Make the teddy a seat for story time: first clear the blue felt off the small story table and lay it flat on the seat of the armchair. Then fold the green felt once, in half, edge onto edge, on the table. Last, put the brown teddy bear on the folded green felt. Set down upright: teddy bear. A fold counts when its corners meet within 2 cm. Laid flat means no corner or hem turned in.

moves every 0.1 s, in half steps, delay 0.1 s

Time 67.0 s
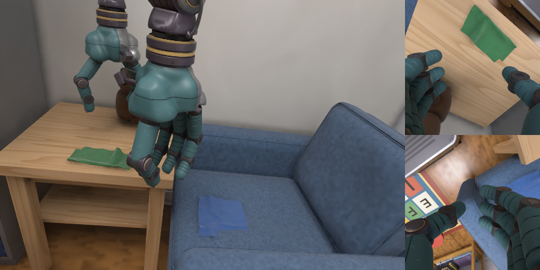C529 R491581359500600500544500590026t500471732i537526735m500526734r463526735e448404308 L439582443500600500419500441121t500578732i537429735m500429735r463428735e412391414

L496532486500534500500t500495500i500502500m500502500r500502500
L498534486500534500500t500500499i500500499m500499500r500500499
L497538488500536500500t500497500i500501500m500501500r500502500
L497544488502536499500t500499500i500499500m500499500r500499500
L498552490502532499500
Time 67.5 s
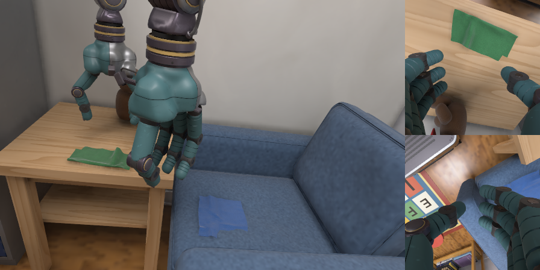C529 R491581359500600500544500590026t500471732i537526735m500526734r463526735e448404308 L438591440500600499404500470116t500575732i537431734m500430735r463430734e416397419

L500560489502528499500
L499564492500518500500
L499562494501510502500
L499550498
L503536497
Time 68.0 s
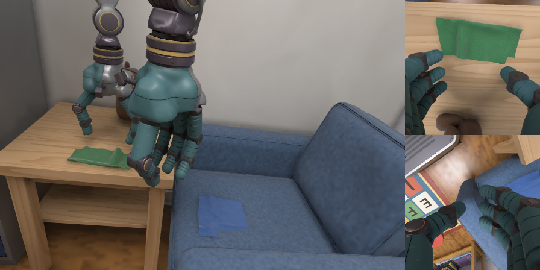C529 R491581359500600500544500590026t500471732i537526735m500526734r463526735e448404308 L437607439500600499400500492115t500574732i537430735m500430735r463430735e426410425

L501516497
hold
L502496499502500499500
L501498497
hold
